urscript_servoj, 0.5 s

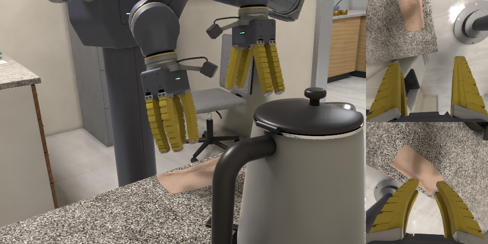R joints 115 -19 147 125 110 44 42, 512 -341 70, 27 -8 -96, 15 -98 13, 40. L joints 76 2 -77 87 110 -115 5, 564 -143 138, 7 -12 -99, -90 41 -12, 110. Camera 939 -844 351, -60 73 -33, 78 62 -5
servoj([2.0125, -0.3375, 2.5581, 2.1786, 1.9275, 0.7704, 0.7326]) # right
rq_move(162) # right
servoj([1.3287, 0.0282, -1.3497, 1.5251, 1.9196, -2.0048, 0.0958]) # left
rq_move(1) # left

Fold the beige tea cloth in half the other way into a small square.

servoj([1.9789, -0.3701, 2.4993, 1.9656, 1.3095, 0.8013, 1.7868]) # right
rq_move(164) # right
servoj([1.4199, 0.0665, -1.4060, 1.4617, 2.1234, -2.1076, 0.1129]) # left
